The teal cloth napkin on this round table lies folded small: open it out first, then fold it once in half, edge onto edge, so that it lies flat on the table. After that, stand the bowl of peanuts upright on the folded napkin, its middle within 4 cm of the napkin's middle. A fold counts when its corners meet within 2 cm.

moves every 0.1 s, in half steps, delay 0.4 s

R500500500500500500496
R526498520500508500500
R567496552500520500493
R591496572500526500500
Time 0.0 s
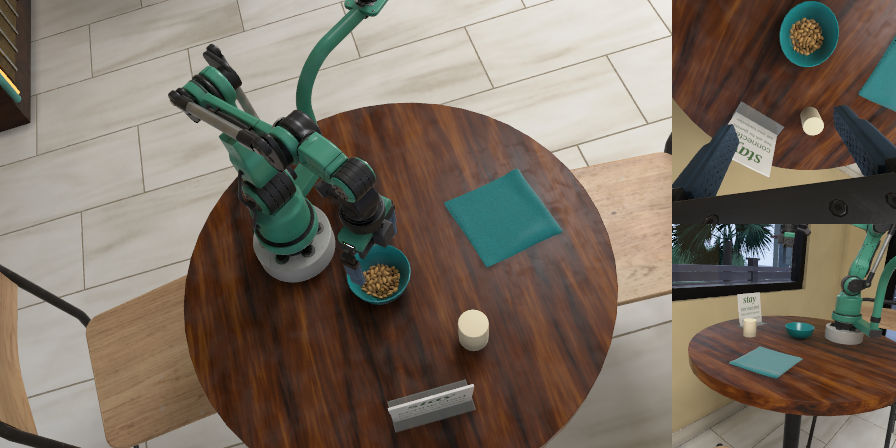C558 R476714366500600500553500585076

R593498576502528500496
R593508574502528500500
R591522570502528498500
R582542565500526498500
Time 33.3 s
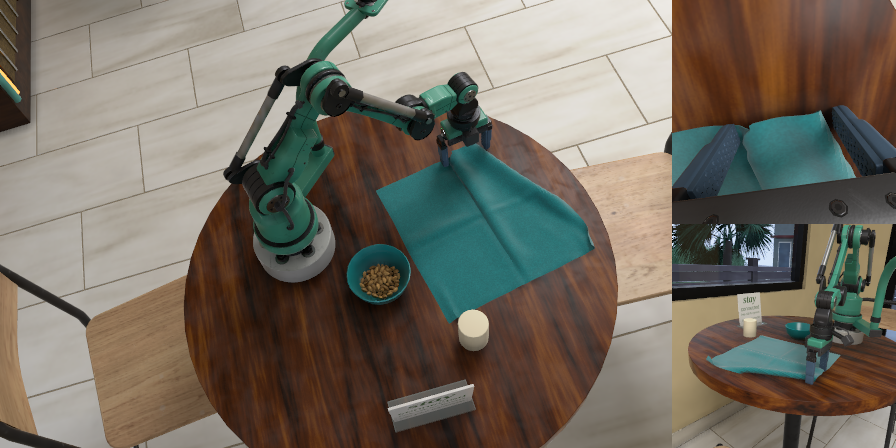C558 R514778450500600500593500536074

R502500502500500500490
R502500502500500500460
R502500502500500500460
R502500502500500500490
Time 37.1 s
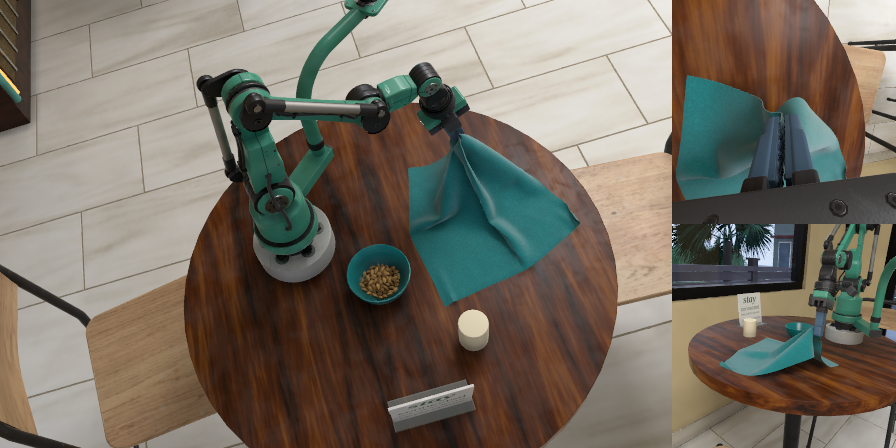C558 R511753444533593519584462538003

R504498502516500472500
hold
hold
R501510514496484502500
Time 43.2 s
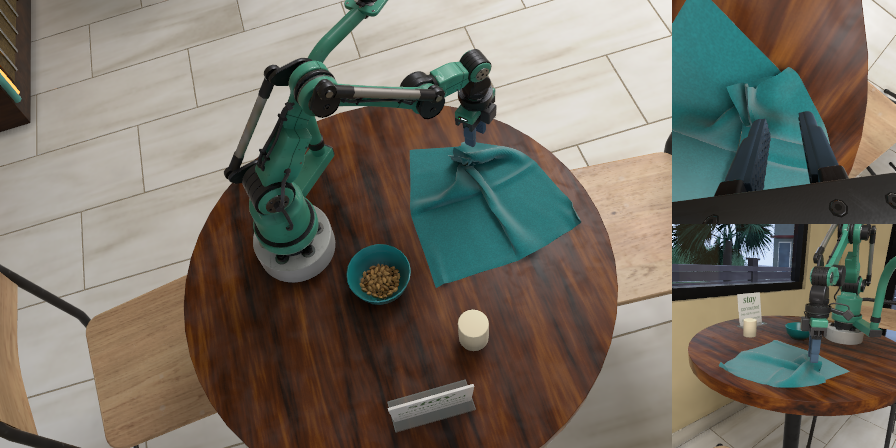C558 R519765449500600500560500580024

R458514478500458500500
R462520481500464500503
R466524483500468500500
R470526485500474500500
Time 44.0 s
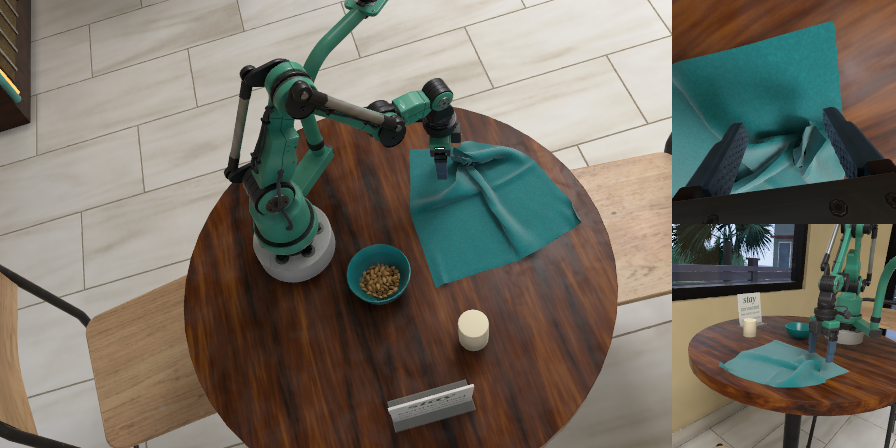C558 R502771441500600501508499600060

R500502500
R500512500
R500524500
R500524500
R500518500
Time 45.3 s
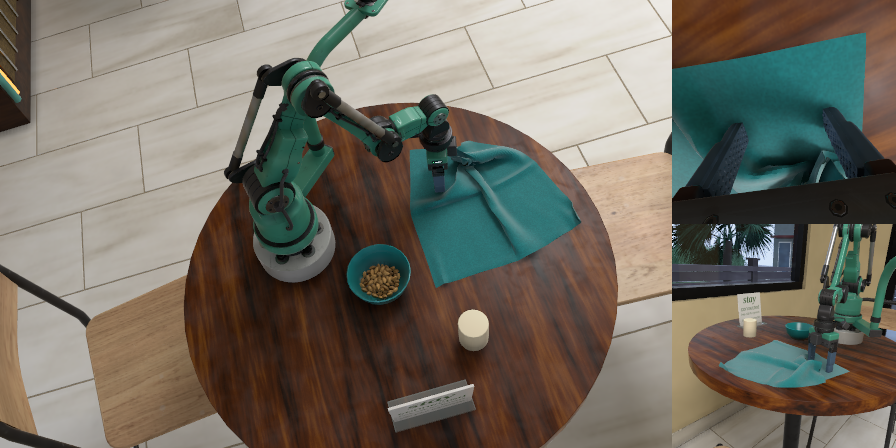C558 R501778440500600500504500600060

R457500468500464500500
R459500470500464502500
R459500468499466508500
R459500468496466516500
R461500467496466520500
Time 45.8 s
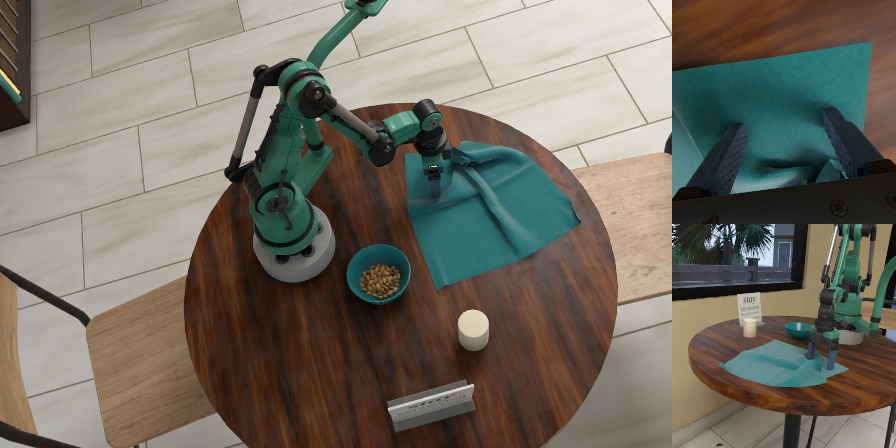C558 R497778437500600500492500600060

R465498469496468520500
R489476487497480512500
R517454508498492504490
R543454530502498496500
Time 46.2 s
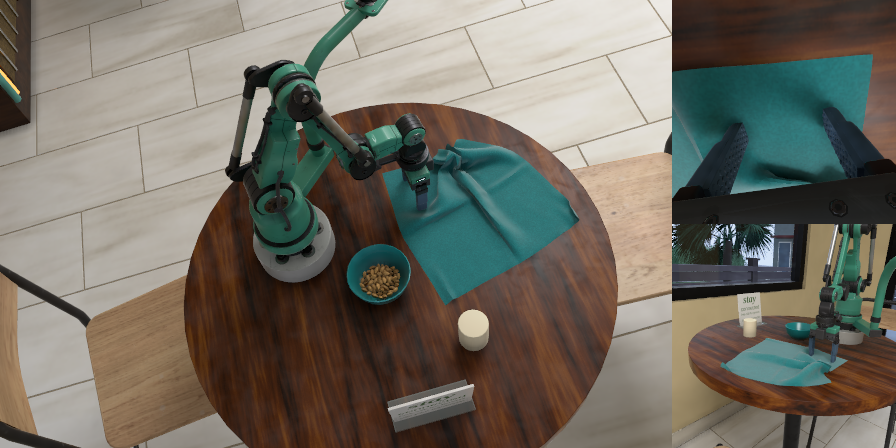C558 R488778430494600498466499594060

R565462546505500489480
R575466553505500487500
R580468557505500486470
R580472557505498486500
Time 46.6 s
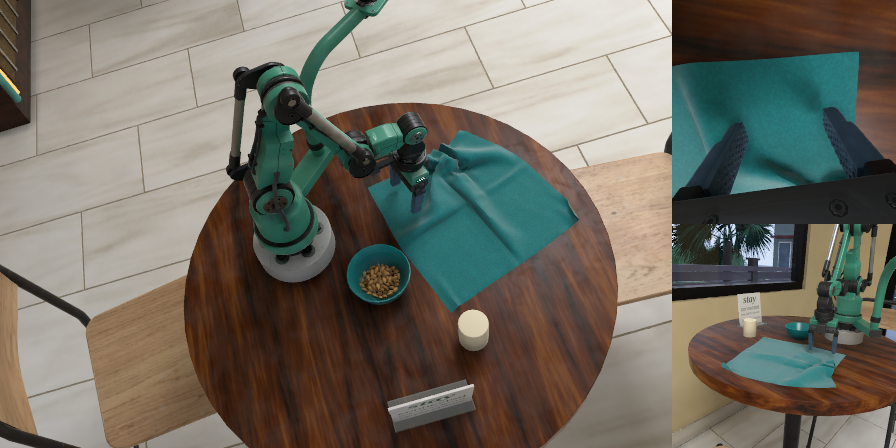C558 R485773428485599495451497587060

R575472553505498487500
R547482534503500492500
hold
hold
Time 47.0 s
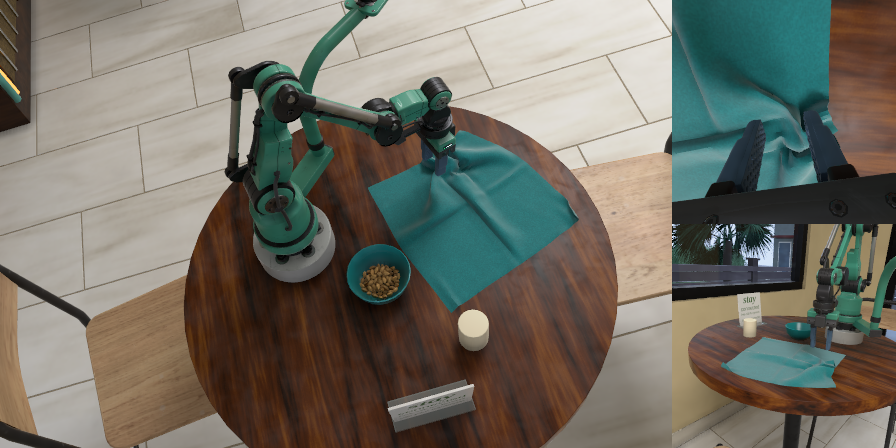C558 R501765439494600498451499587030

hold
R511524513500476500500
R521548528500450500500
R521554532502442500500
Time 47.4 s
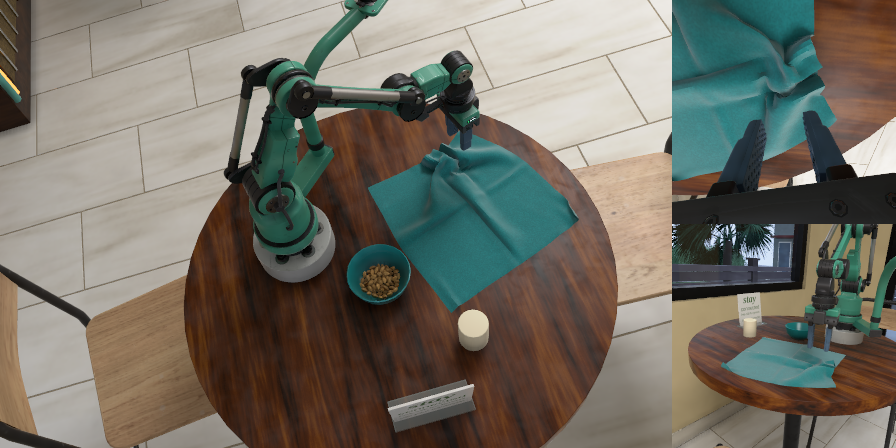C558 R511761446500600500450500587030

R519550528502444500500
R512538517500466500500
R505524506
R502520500
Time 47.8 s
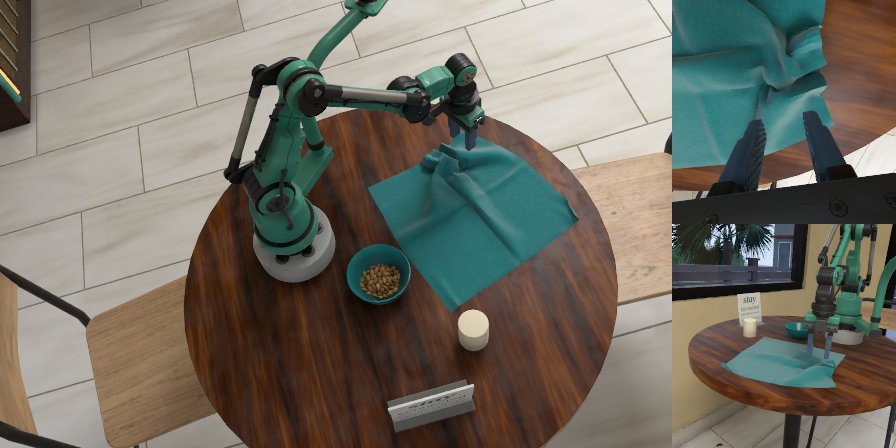C558 R514766449500600500435500576030

R500518500500500500500
R500514500
R500510500
R500506500
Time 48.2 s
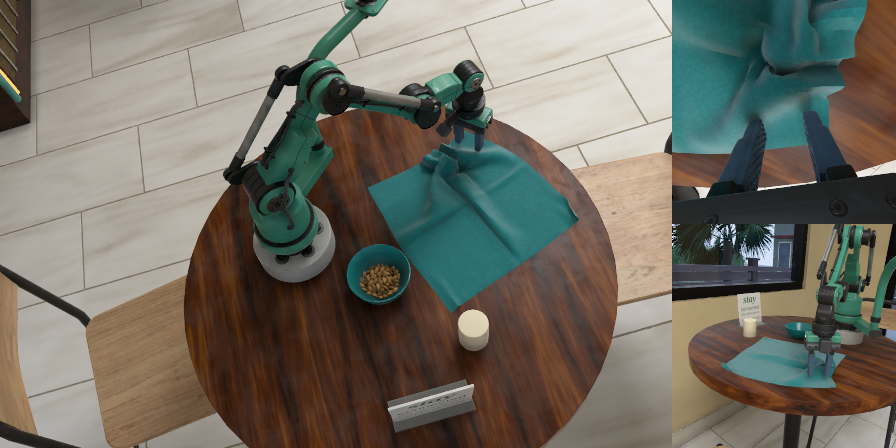C558 R516775453500600500417500556030

hold
hold
hold
R511500509500514500500
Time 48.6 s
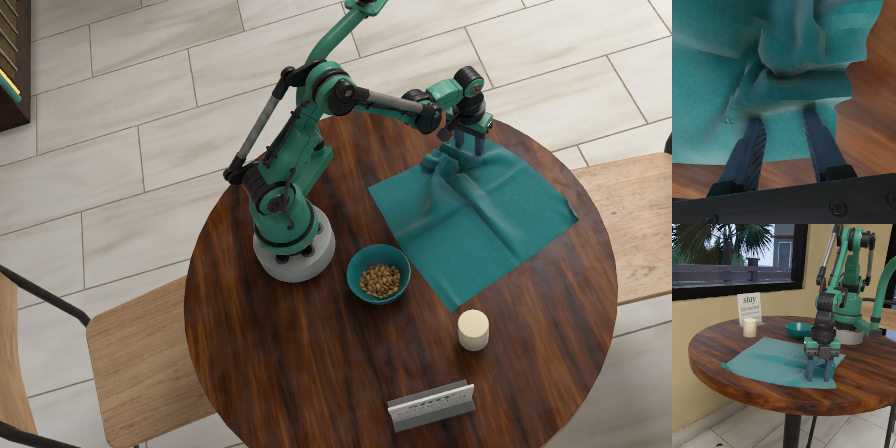C558 R516778453500600500417500556030

R524500518500528500500
R528502521500534500500
R526500522500534500500
R526500522500534500500
R526500520500534500500
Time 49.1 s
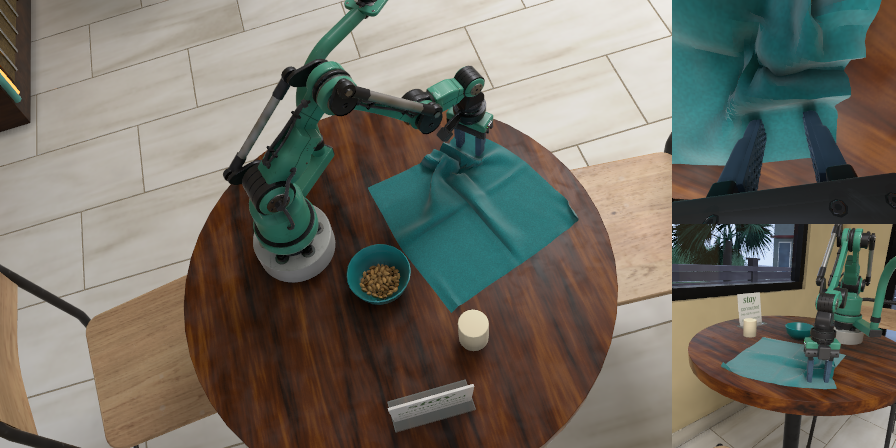C558 R517778454500600500420500560030

R528500521502534500500
R526502520502532500500
R517500512500520498500
R506496503500508498500
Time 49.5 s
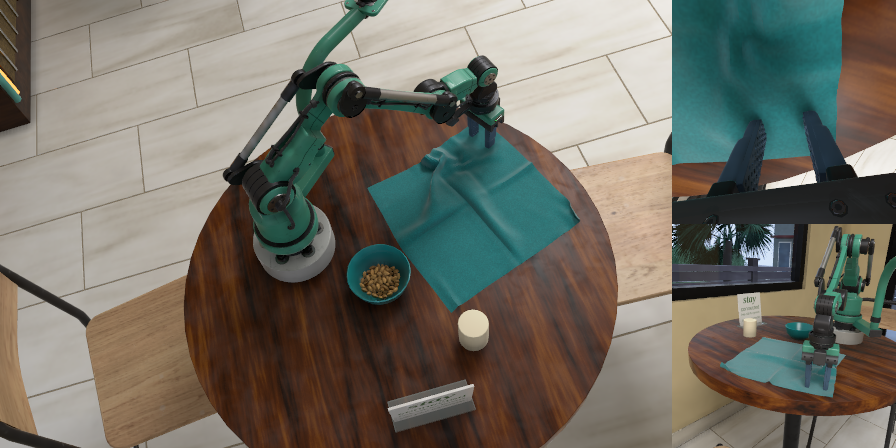C558 R523778458500600500438500578030

R497472484500508500500
R486448461500518500500
R473448428500538500500
R464460399500554500500
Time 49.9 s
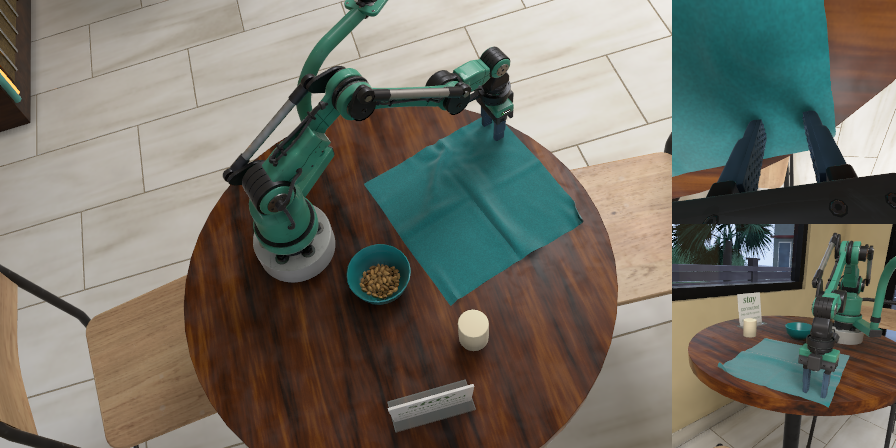C558 R528778462500600500456500590030

R459464385500560502500
R457466381500562502500
R457472383498560500500
R457478381498560500500
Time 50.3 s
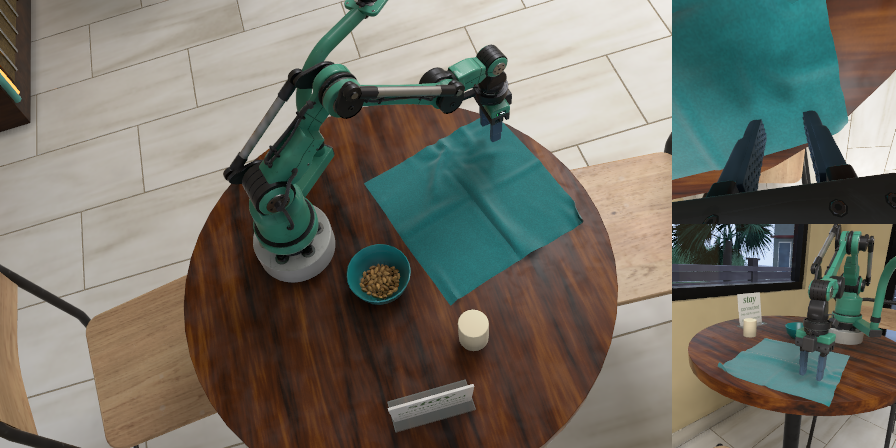C558 R526770454500600500471500596030

R456486378500562500500
R456494376500564502500
R457500379498564502500
R456502378498564500500
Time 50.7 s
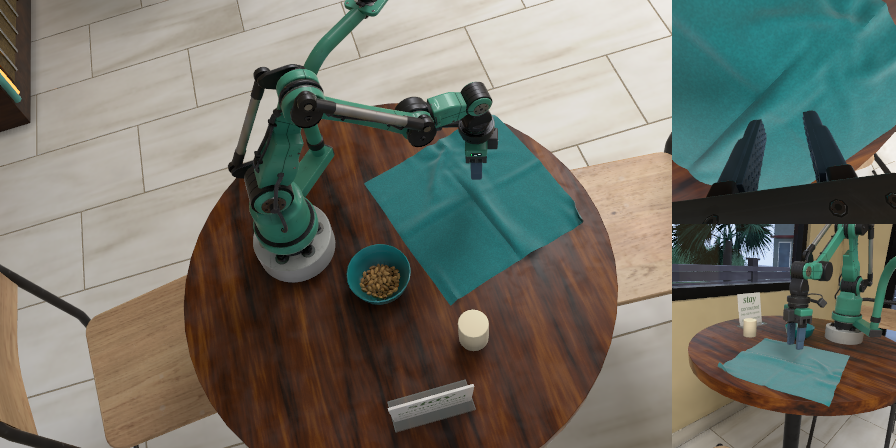C558 R516763428500600500517499599030

R456504376498566500500
R459504387498560502500
R473502430498536502500
hold
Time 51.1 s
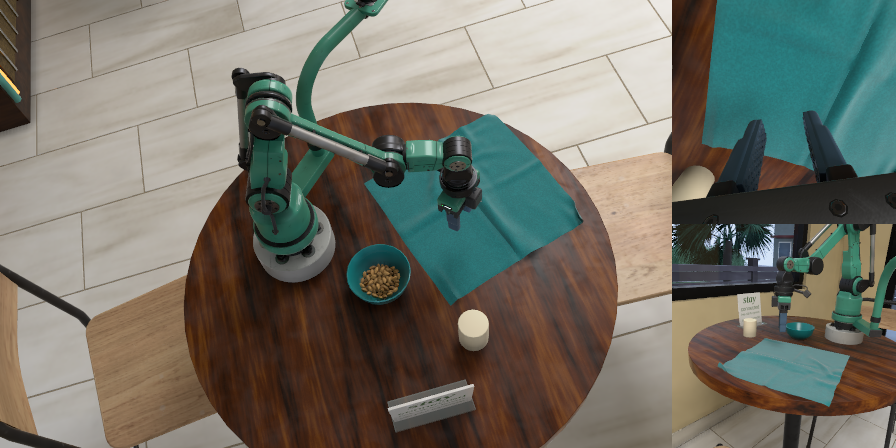C558 R507761402500600501560499580030

hold
hold
R504528502500500500500
R508556503
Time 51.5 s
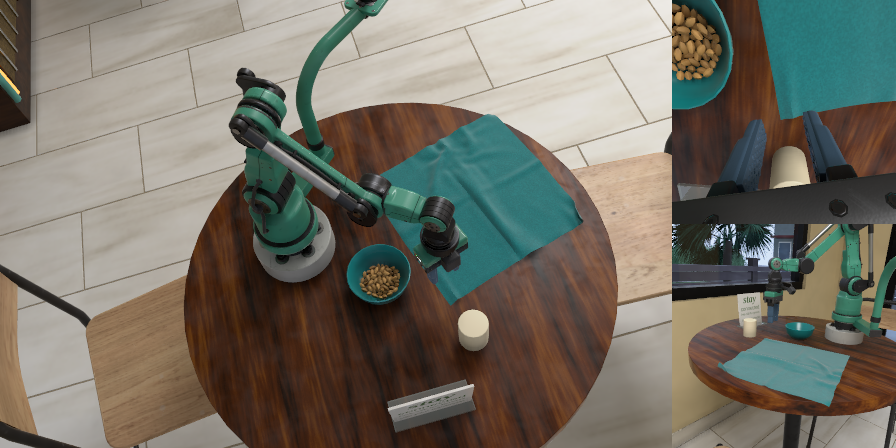C558 R498761380500600501587500549030

R511564505500502500500
R509560505
R504544504
R502524502
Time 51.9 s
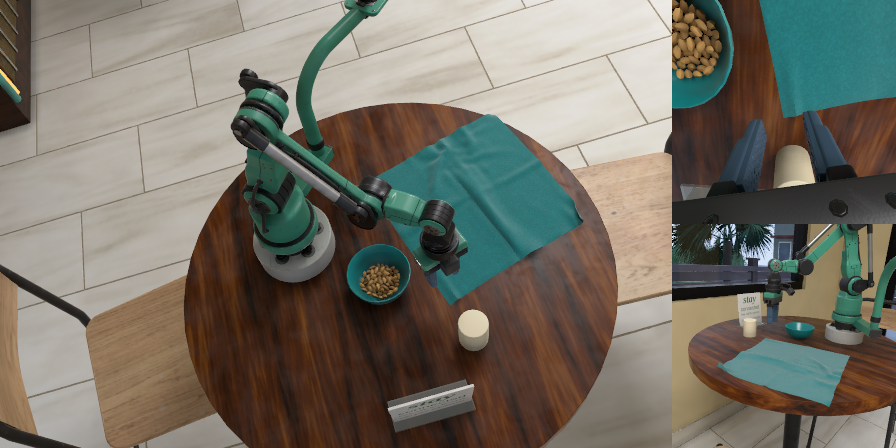C558 R499764379500600500587500549030

R500514500
R500510500
R500506500
hold
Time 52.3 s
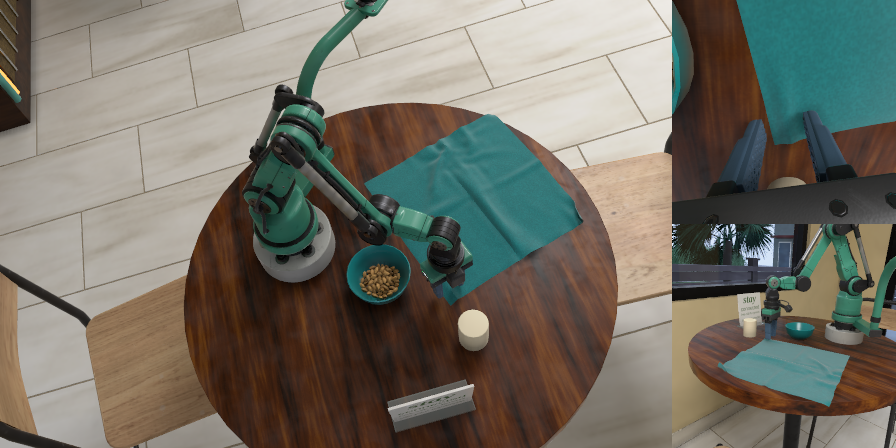C558 R500776380500600500588500548030

hold
hold
hold
R498502498500500500490
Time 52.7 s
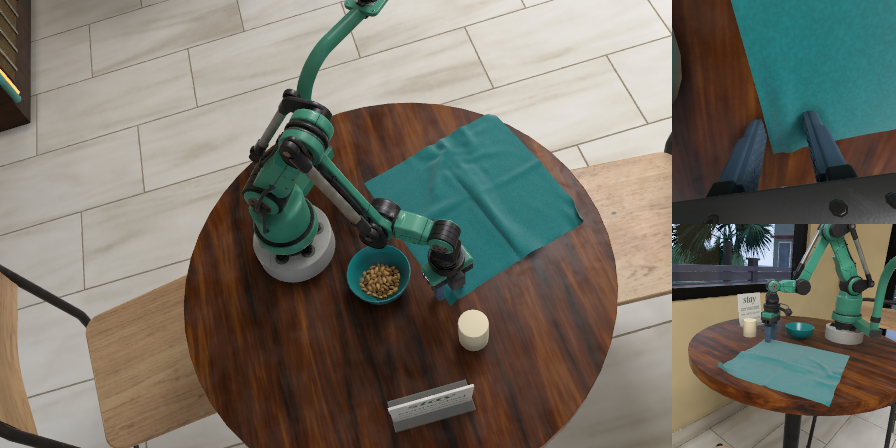C558 R500778381500600500588500548030

R498502498500500500490
R498502498500500500485
R498500498500500500478
R496500498
R496502498500500502495
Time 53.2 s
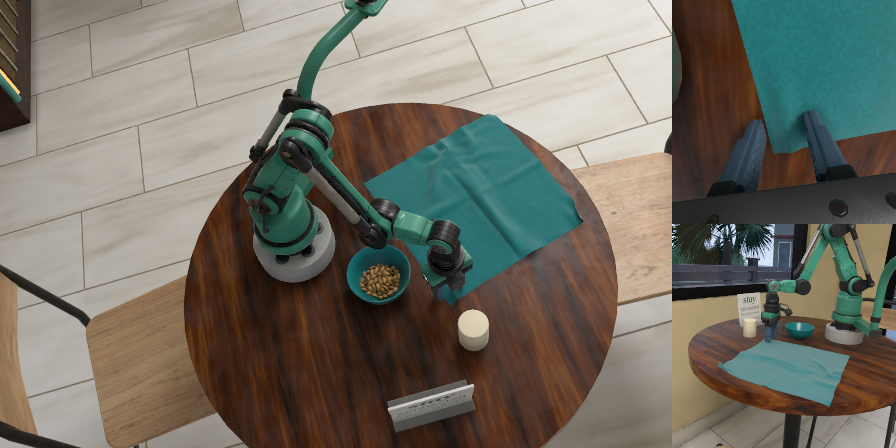C558 R500779380500600500588500548030

hold
R498502498
R498502498
R498502498
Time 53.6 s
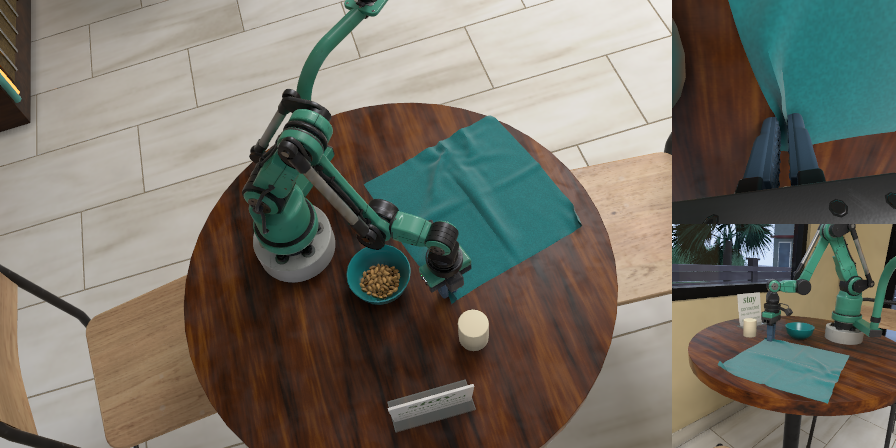C558 R500778380501600500588499548007

R498502498
R498500498
R502480502
R506460503
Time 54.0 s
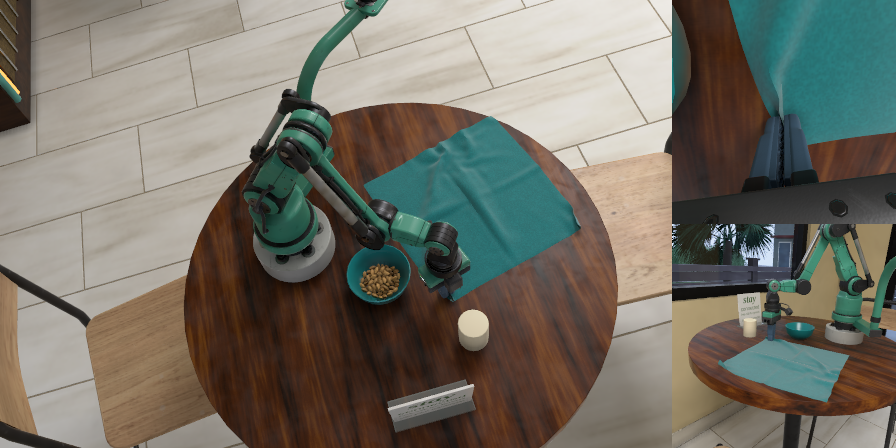C558 R499778380500600501588500548002

R504470504
R502490502
hold
hold
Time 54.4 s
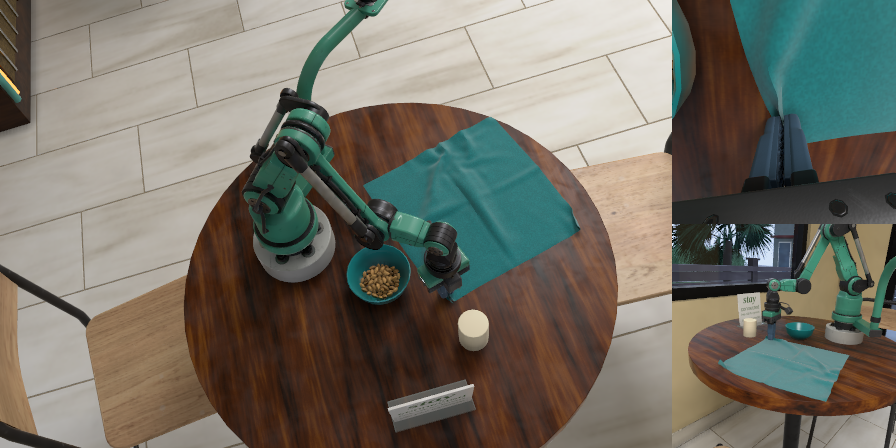C558 R499777380500600501588500548002

R515486529500474500500
R528472560500448500500
R533472571500442498500
R535478577500444498500
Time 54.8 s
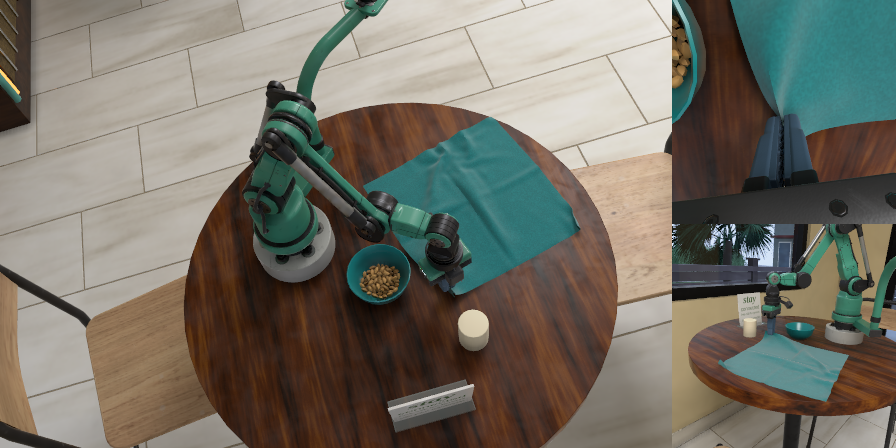C558 R500773380500600501588500548002

R533486579500450500500
R533494579502452500500
R539500575502454500500
R546504568500460500500
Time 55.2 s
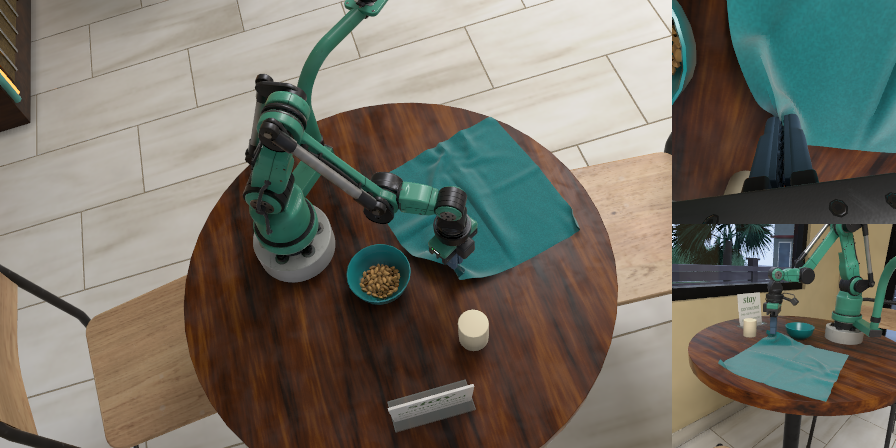C558 R505768391500600500569500572002

R554508557500478500500
R563514550
R568516542
R565516534
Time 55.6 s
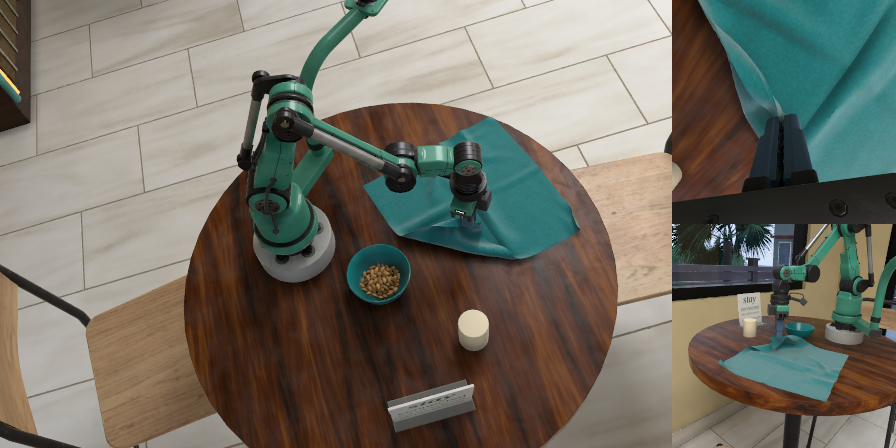C558 R513766408500600500538500593002

R540512520
hold
R502500500
hold
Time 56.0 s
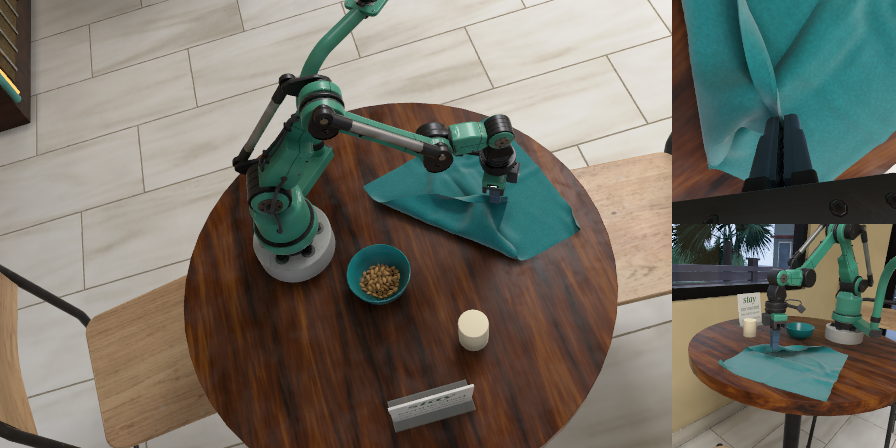C558 R526769419499600500529500596002

hold
hold
R525502492500520500500
R551502485500544500500
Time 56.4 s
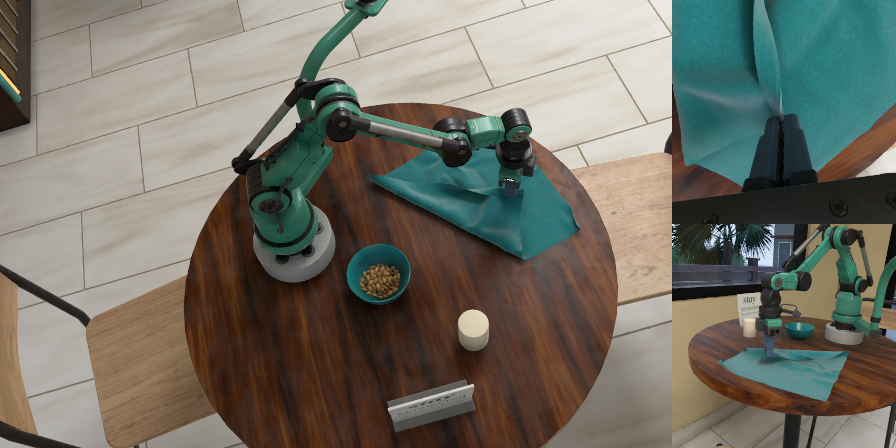C558 R531770422500600500529500596002

R556502481500552500500
R552504475500550498500
R546506472500546498500
R541508468500542500500
R537508464500540500500
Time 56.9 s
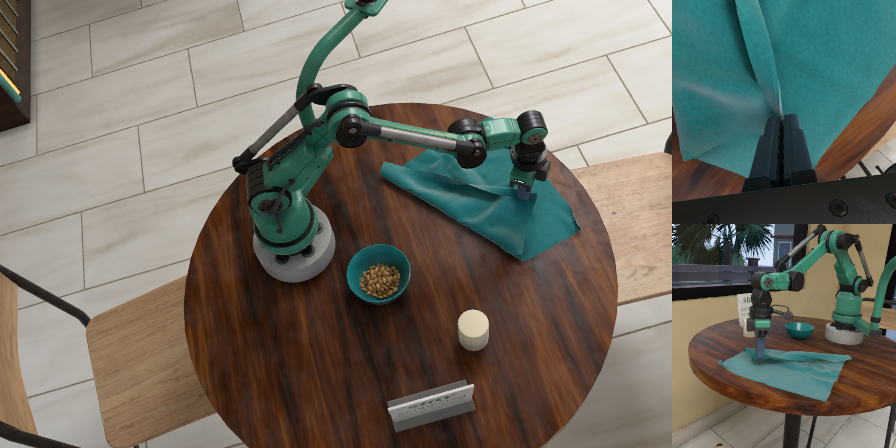C558 R538771420499600500548500588002

R531506465500538500500
R518504478500524500500
hold
hold
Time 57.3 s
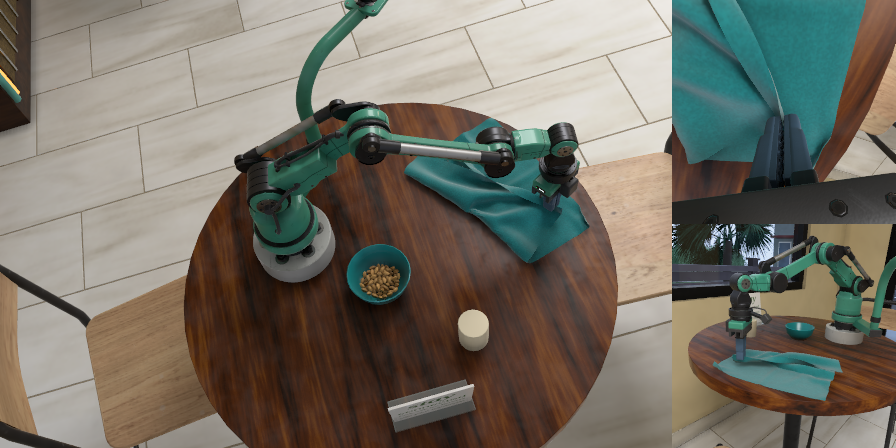C558 R548772413500600500575500566002

hold
R514502497500502496500
R525504492499504494500
R527506489499504494500
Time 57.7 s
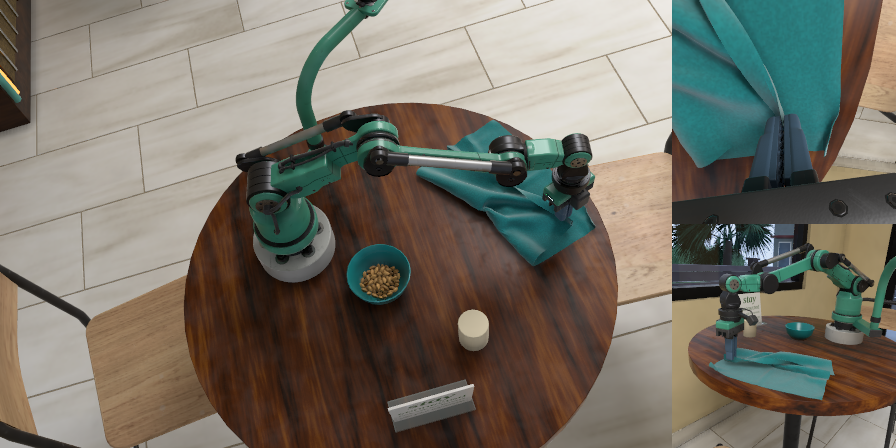C558 R552773409500600500584500554002

R525508492499504494500
R520512494499502494500
R514516495
R508510497502500498500
hold
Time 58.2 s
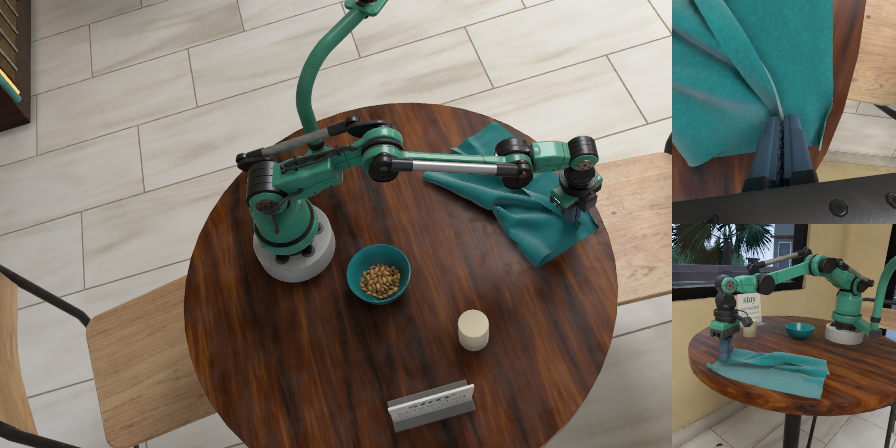C558 R557774407504600500585497552002

R500500500
hold
hold
R504502498500500496500
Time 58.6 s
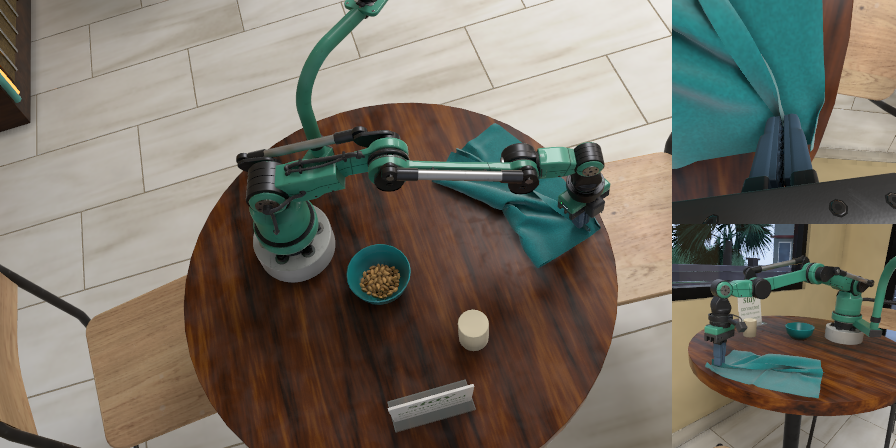C558 R559776407506600500586495551002

R510504497499500494500
R508504497
hold
hold
hold
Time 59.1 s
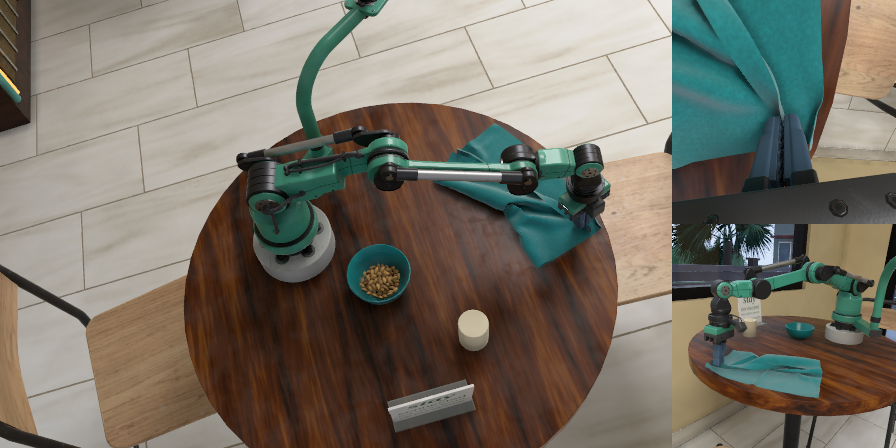C558 R560776406508600500585493551002

R500498500500500500516
hold
R500498500
R500498500
R500496500
R500492502
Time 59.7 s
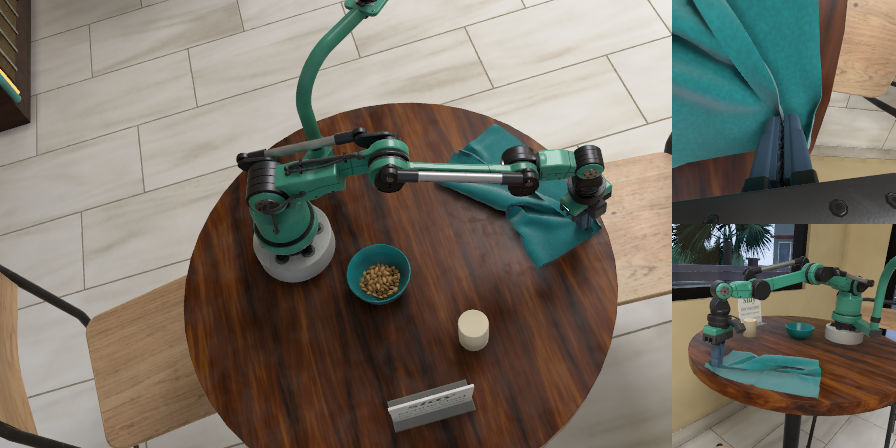C558 R560777406509600500585492551002

R495470507
R485448513500500500504
R463450534500494502500
R441460556499490506503
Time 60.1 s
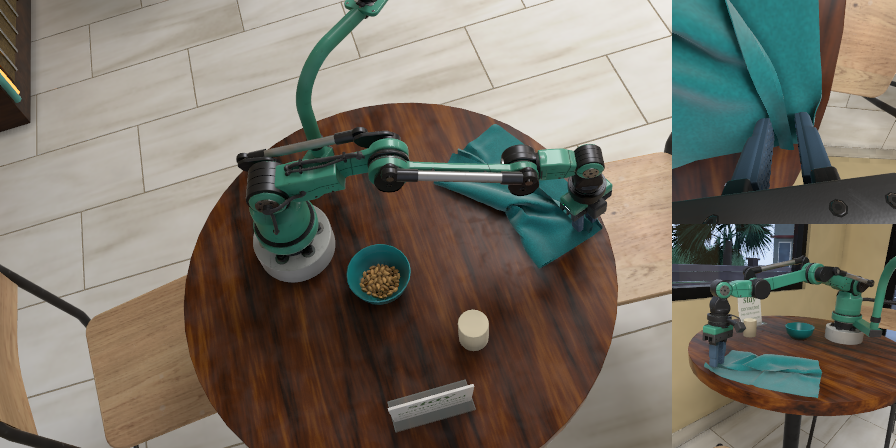C558 R560776406509600500585492551018

R430466567499488510500
R424470571499488510504
R420476574501488508500
R420484574501488508504
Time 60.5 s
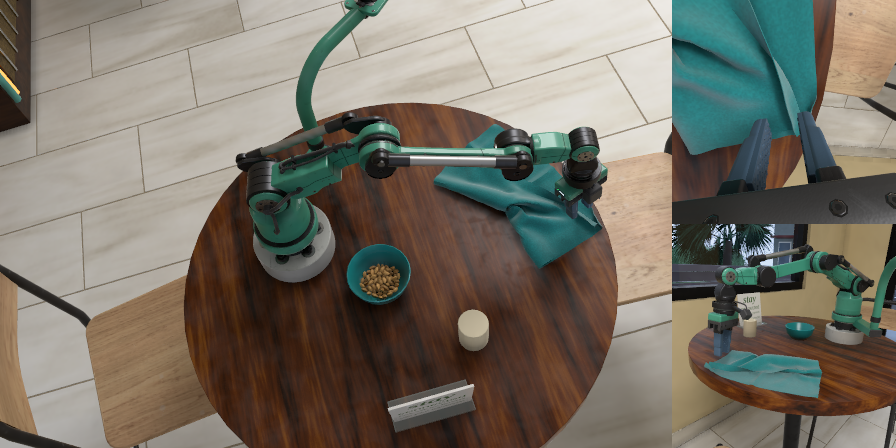C558 R556767410508600500584493553022

R419492576500486504500
R421498576500486502503
R421502576500488502500
R424504571500488502500
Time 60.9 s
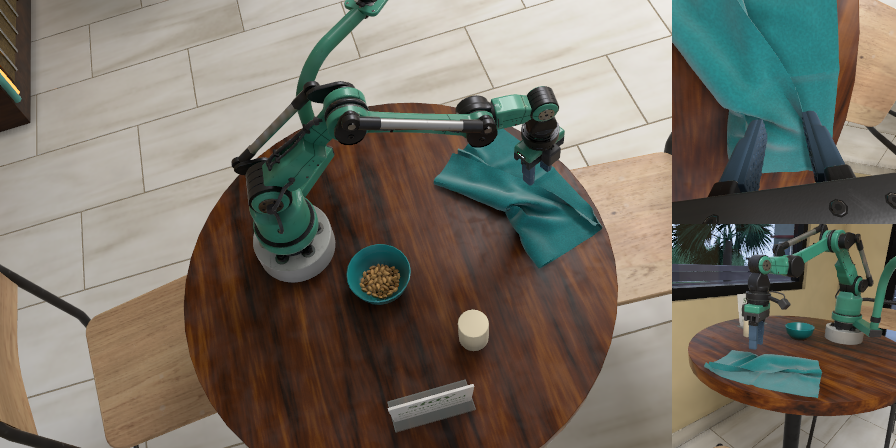C558 R540761425502600500580498560029

R454502542
R485500515
hold
hold
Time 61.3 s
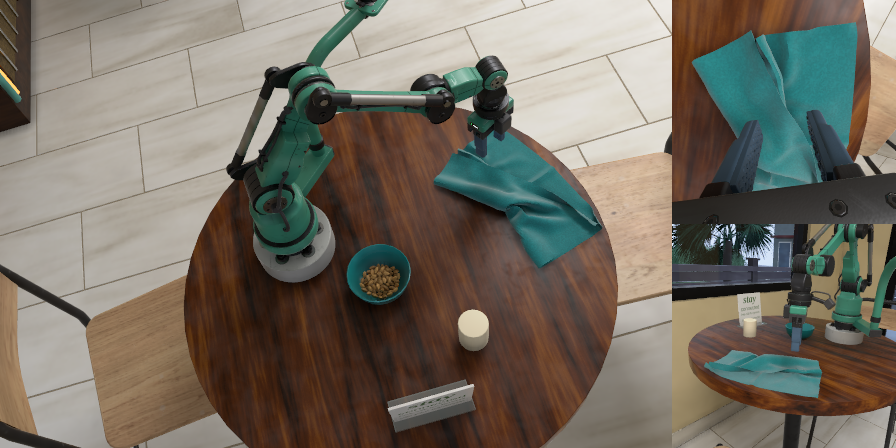C558 R522760442500600500573500568036

R498526498500490500497
R496550498500482500493
R494558499498480502500
R494554499498480502500
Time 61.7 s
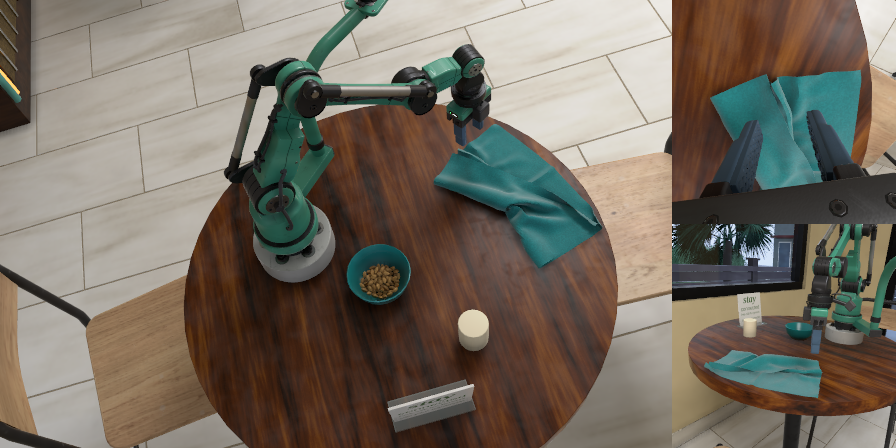C558 R516760448500600500571500570036

R496540498
R498526500
R500520500
R500520500
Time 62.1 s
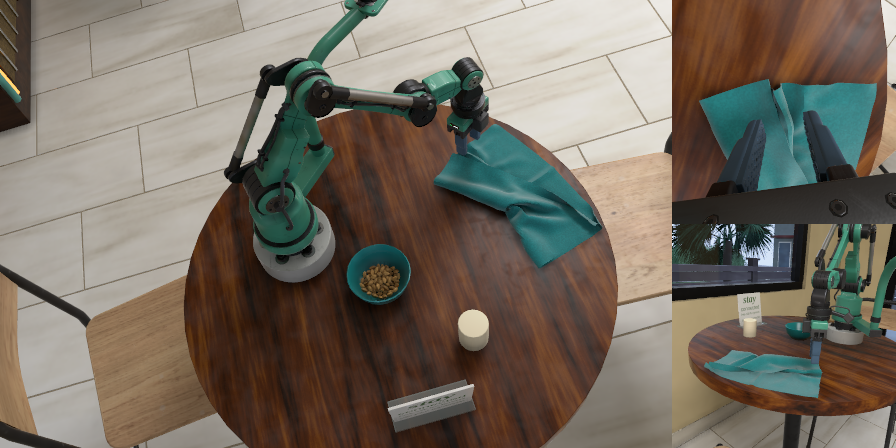C558 R515769447499600499563501577029

R500516500
R502512500
hold
R500502500
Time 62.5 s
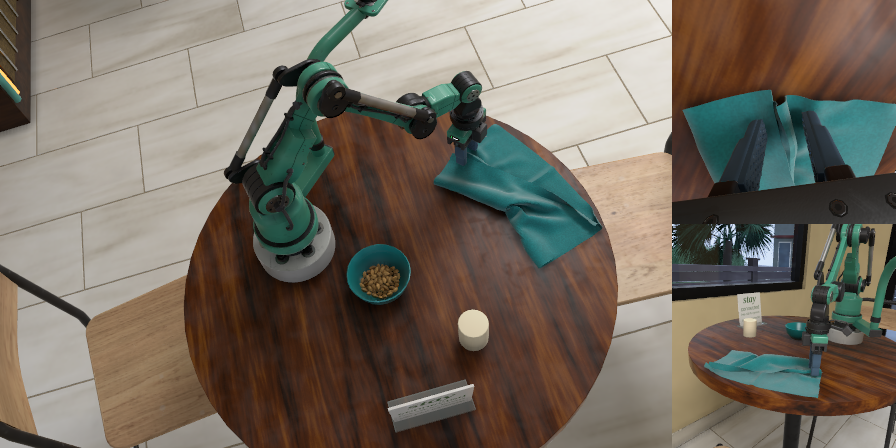C558 R515776447499600499559501581029

hold
hold
R500502498500498500509
R498502498500498500519
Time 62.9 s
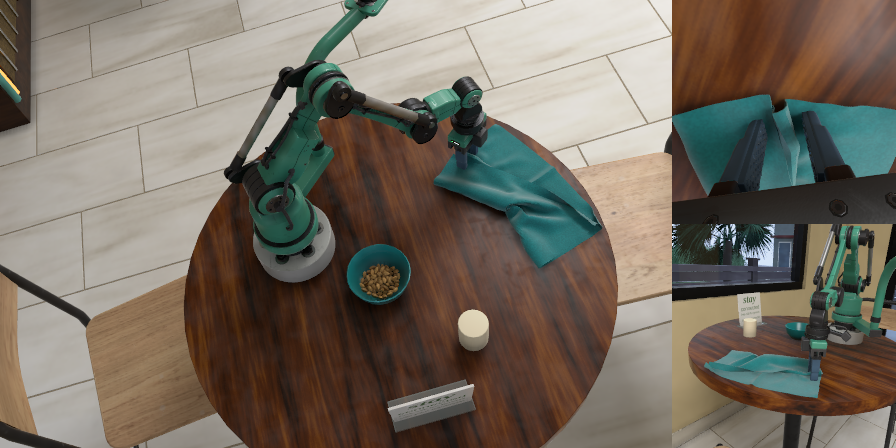C558 R515778447499600499559501580029

R495502494
R493502493500500500529
R493502491
R491502489500500500521
R491502487
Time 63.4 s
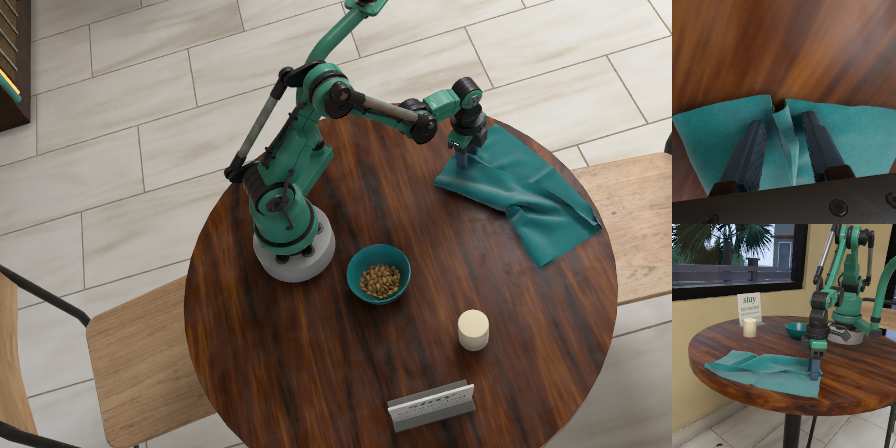C558 R515778447499600499559501581029

R491502487498500500509
R491502485
R491502487
R491502487
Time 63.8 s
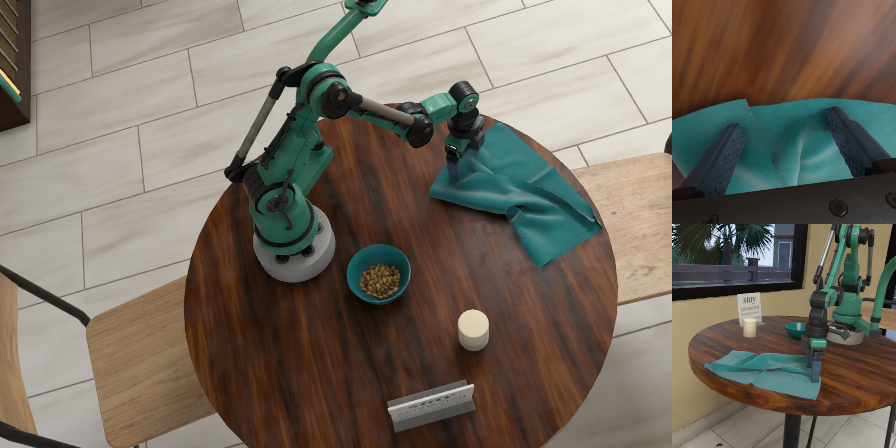C558 R513778445499600500559501581067

R491502489
R493502491
R495498492
R498486496
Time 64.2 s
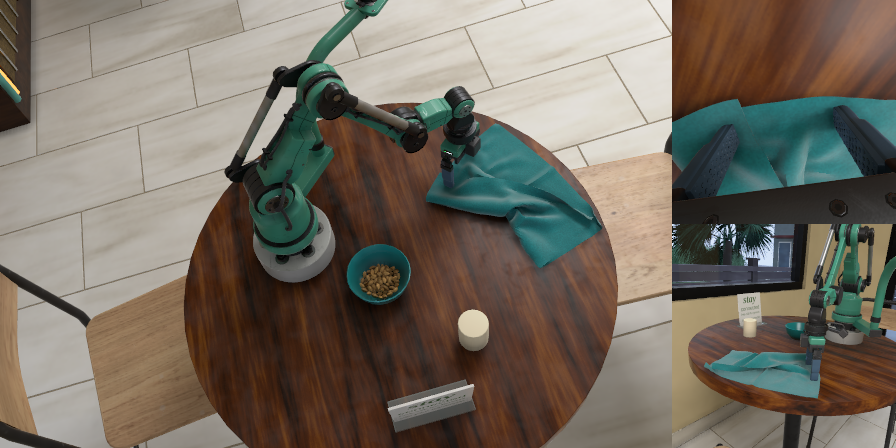C558 R511778442499600499559501581076

R498470498500500500490
R493464495500500500483
R489464489500498500460
R487464485502496500460
